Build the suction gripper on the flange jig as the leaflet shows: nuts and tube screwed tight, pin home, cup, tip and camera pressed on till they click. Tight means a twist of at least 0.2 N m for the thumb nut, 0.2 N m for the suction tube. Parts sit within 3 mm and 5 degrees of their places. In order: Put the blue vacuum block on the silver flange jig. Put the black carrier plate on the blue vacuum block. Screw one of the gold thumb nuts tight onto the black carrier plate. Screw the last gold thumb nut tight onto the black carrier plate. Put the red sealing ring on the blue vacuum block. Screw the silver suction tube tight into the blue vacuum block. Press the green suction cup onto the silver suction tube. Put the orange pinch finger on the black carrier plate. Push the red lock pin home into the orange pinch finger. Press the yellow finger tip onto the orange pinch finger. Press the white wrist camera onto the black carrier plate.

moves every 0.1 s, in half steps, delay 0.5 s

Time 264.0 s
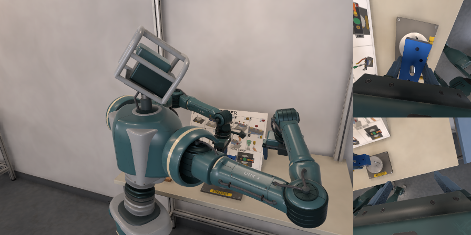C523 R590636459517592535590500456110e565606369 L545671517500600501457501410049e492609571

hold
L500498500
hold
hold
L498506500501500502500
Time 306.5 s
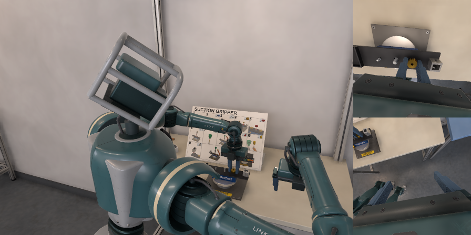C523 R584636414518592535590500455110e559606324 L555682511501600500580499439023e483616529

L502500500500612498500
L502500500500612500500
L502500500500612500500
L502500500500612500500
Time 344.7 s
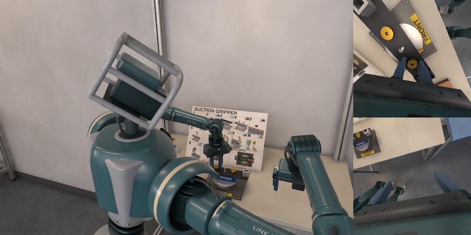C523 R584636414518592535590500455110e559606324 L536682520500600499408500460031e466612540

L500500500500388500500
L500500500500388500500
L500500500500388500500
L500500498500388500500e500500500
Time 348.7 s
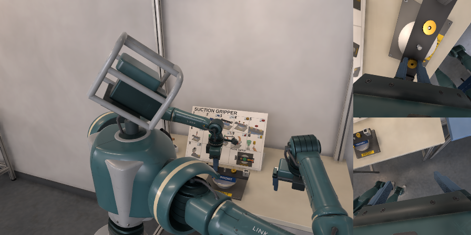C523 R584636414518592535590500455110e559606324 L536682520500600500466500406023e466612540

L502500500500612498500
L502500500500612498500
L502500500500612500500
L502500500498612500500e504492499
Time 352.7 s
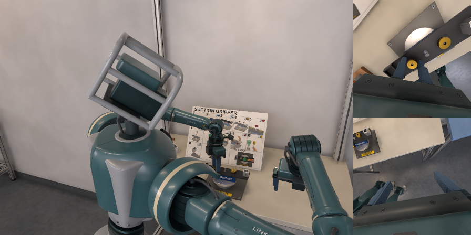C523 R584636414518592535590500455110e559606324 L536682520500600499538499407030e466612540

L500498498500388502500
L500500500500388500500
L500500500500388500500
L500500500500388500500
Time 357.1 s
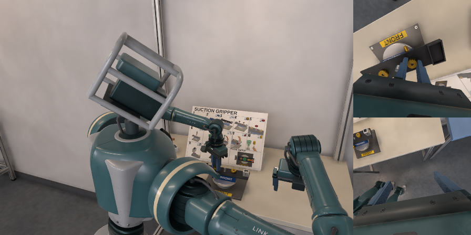C523 R584636414518592535590500455110e559606324 L536682520500600500459500591023e466611540

L502500500500498500515
L502500500500498500508
hold
hold
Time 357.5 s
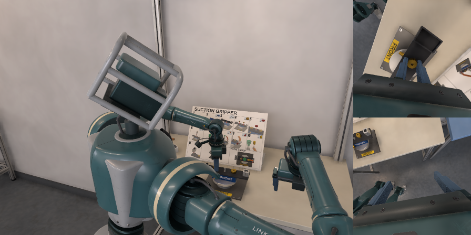C523 R584636414518592535590500455110e559606324 L536682520500600500509500600023e466611540

L498500500500492500500
L498500500500454500500
L500500500500412500500
L500500500500392500500
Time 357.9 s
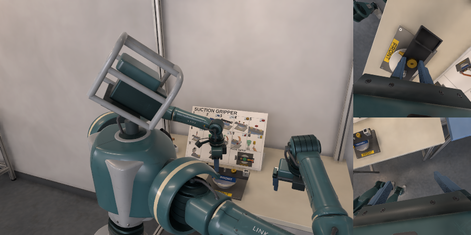C523 R584636414518592535590500455110e559606324 L537682520500600500508500600031e466611540

L500502500500388500500
L500502500500386500500e500496500
L500500500500386500500
L500498500500386500500
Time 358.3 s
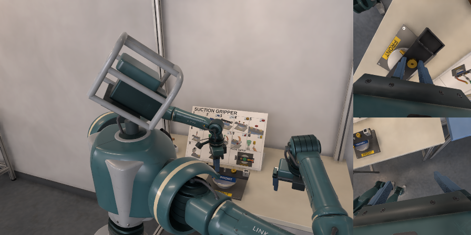C523 R584636414518592535590500455110e559606324 L537682520500600500486500599031e466611540

L498500500500386502500
L500500500500386502500
L500500500500386500500
L500500500500386500500e498498501
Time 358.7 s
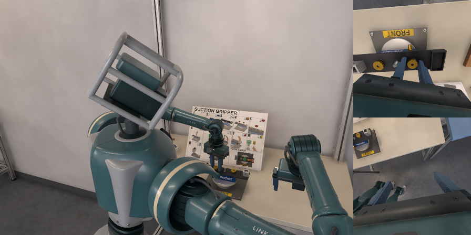C523 R584636414518592535590500455110e559606324 L537682520501600500417501556031e466611540

L500500500500388500500
L500500500500388500500
L500500500500386500500
L500500500500386502500
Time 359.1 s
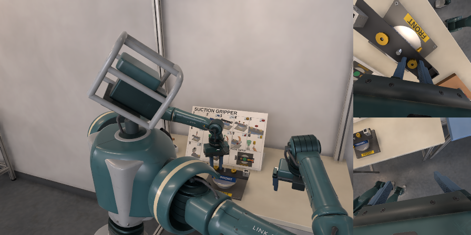C523 R584636414518592535590500455110e559606324 L536682520500600499403500477031e466612540

L500500500500386502500
L500500500502386500500e500498500
L500500500502388500500
L500500500500388500500
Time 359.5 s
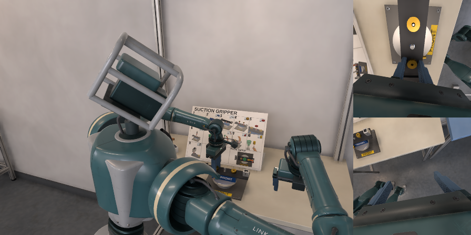C523 R584636414518592535590500455110e559606324 L536682520501600499451500413031e466612540

L500500500500386500500
L500500500500386500500e500500500
L500500498500394500500
L500500500500432500500
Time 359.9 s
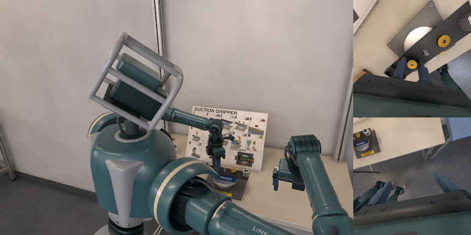C523 R584636414518592535590500455110e559606324 L536682520501600500532500405031e466612540

hold
hold
L500500500500500500469
hold
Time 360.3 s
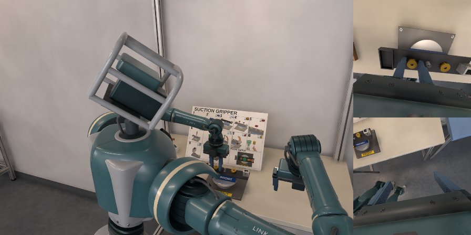C523 R584636414518592535590500455110e559606324 L536682520501600500587499451031e465613540

hold
hold
L502500500500508500500
L502500500500546500500
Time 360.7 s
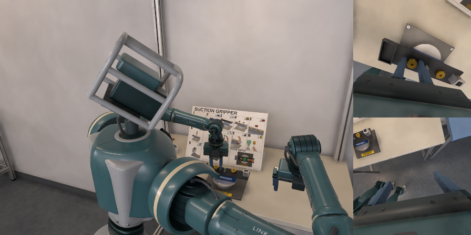C523 R584636414518592535590500455110e559606324 L536682520501600500598499479030e465613540

L502500500500586500500
L502500500500608500500
L502500500500612500500
L502500500500612500500e504492499
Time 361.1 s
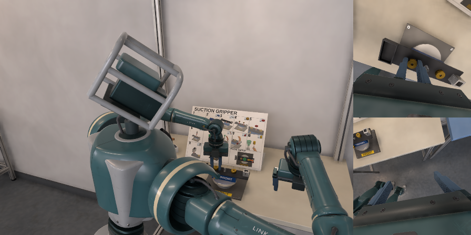C523 R584636414518592535590500455110e559606324 L536682520501600500598499478023e465613540

L502500500500612500500
L502500500498614500500
L502500500498614500500
L502500500498612500500
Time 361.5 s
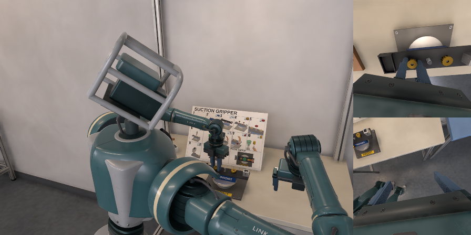C523 R584636414518592535590500455110e559606324 L536682520501600500567499426023e465613540

L502500500499612498500
L502500500499612498500
L502500500498612500500e500494500
L502500500500612500500
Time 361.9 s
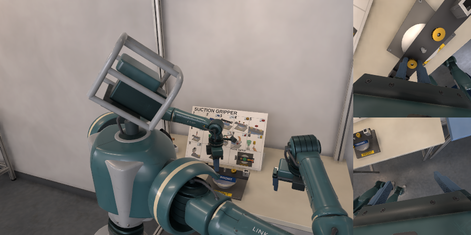C523 R584636414518592535590500455110e559606324 L536682520500600500491500400023e466612540

L502500500500612500500
L502500500500612500500
L502500500498606500500
L502500500499570498500
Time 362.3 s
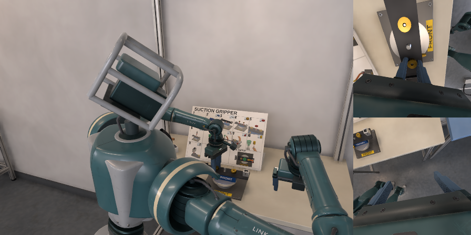C523 R584636414518592535590500455110e559606324 L536682520500600500421500438023e466612540

L502500500500528498500
hold
L502500500500504500500
hold
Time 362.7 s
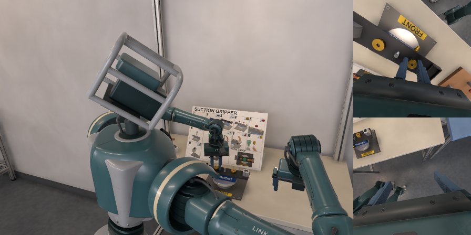C523 R584636414518592535590500456110e559606324 L536682520500600500401500514023e466611540

hold
L502500500500522500500
L502500500500540500500
L502500500500532500500
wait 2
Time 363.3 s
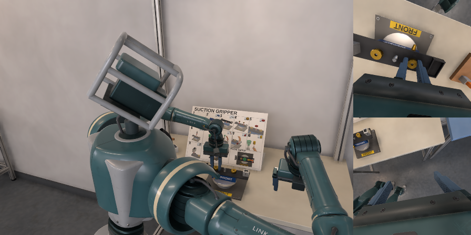C523 R584636414518592535590500455110e559606324 L536682520500600499406501533023e466612540

L500500498500504498514
L500500498500504498512
hold
hold
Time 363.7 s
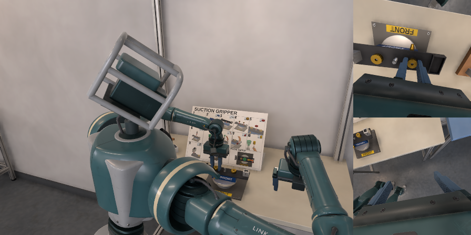C523 R584636414518592535590500455110e559606324 L536682520500600499413501549023e466612540

hold
hold
hold
hold
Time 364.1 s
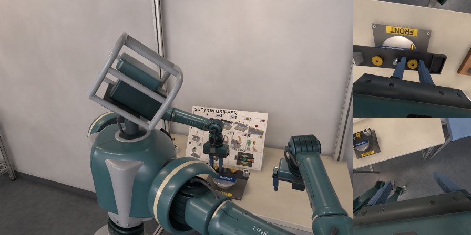C523 R584636414518592535590500455110e559606324 L537682520501600499414501551036e466612540

L500472500
L494446500500500500507
L467438502504510499500
Re500502500 L432452501506520500500e440464524
L401472501509526498500
L381488504509528498500
L375498511511524499500
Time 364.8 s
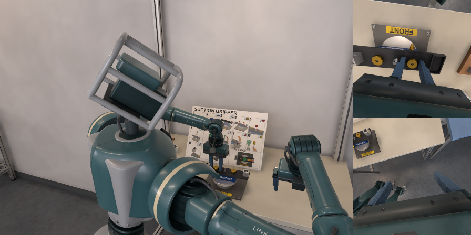C523 R584636414518592535590500455110e559606324 L536680520501600499414501551035e465611540

L377502522513516497500
L381506535511506497500
L388512552511498497500
L397518571512486495500
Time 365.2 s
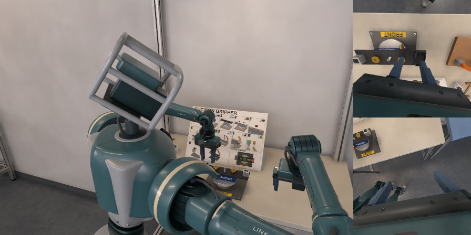C523 R584636414518592535590500455110e559606324 L524670520503600504421500561042e453604545

L405522579510478492500
L407526579508474492500
L404528576508474492500
L405530573509474490500
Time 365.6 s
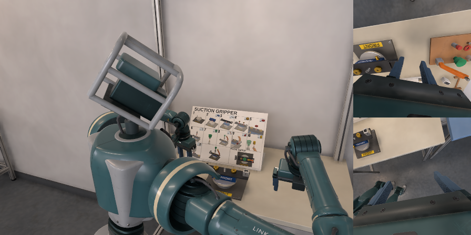C523 R584636414517592535590500456110e559606324 L498670524506599512429496570042e426604547

L408532567509476490500e412504432
L418534561506478491500e431506441
L432534555506480491500e452504455
L455538538505486495500e477498478
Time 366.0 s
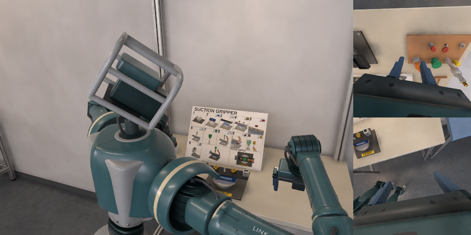C523 R584636414518592535590500456110e559606324 L479674538509598520421495561042e399607539

L477540517502494499500e497498497
L495526505500498498500e503500503
hold
L500500500
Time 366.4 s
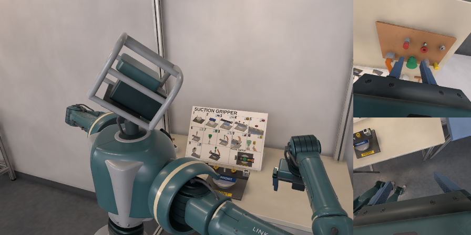C523 R584636414518592535590500455110e559607324 L457681554512595528410499544042e380608525

hold
hold
hold
hold
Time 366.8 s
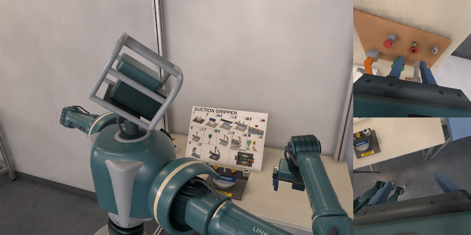C523 R584636414518592535590500455110e559607324 L451689559513594530407500538042e378608523

L500516500
L500532502
L500540502
L500538502
L498532500
L500524500
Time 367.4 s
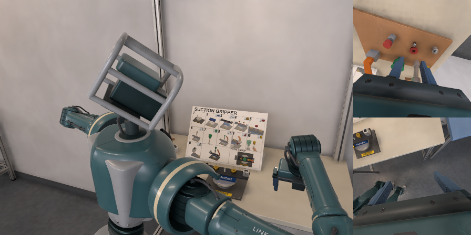C523 R584636414518592535590500455110e559607324 L451689559513594531407501538042e377608523

L500512500
hold
L498500500500500500460
L500500500500500502460
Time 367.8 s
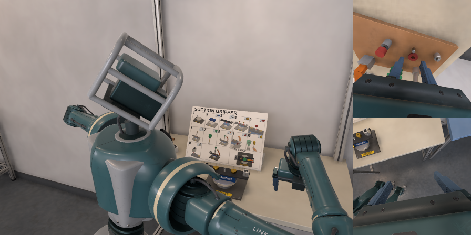C523 R584636414518592535590500455110e559607324 L451696560513594531407501538042e381608526

L500500500500500502460
L500500500500500500467
hold
hold
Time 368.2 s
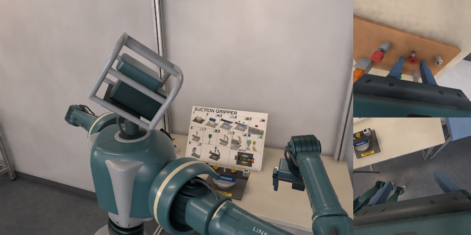C523 R584636414518592535590500455110e559607324 L451699560513594531407501538042e382608527

hold
hold
hold
hold
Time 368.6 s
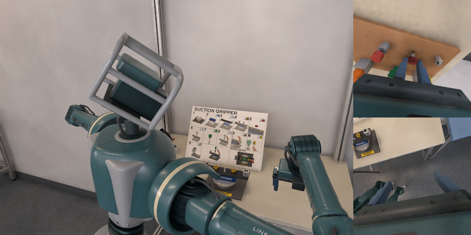C523 R584636414518592535590500455110e559607324 L451699560513594530407500538024e382608527

L502484500
L502464500
L502446500
L505436497500502500500e477504476
L530432481500510500500
L559434462500518502500
L585448450499526504500
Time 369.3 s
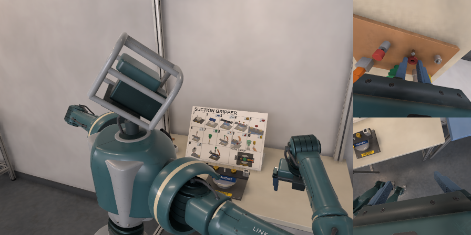C523 R584636414518592535590500455110e559607324 L451697560513594530407500538024e382608527

L597462444499532504500
L603470444499538504500
L603474444501542504500
L603476438503544505500
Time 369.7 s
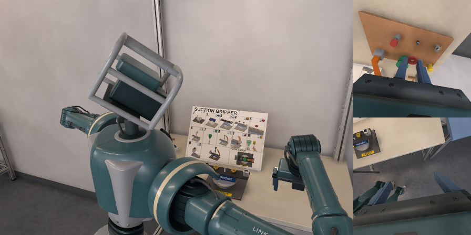C523 R584636414518592535590500455110e559607324 L455683557514594530409500542024e378608523

Re502500500 L600478433503546505500e605488548
L595480427501546504500e608486538
L592484425501546502500e610484528
L594488425502542500500
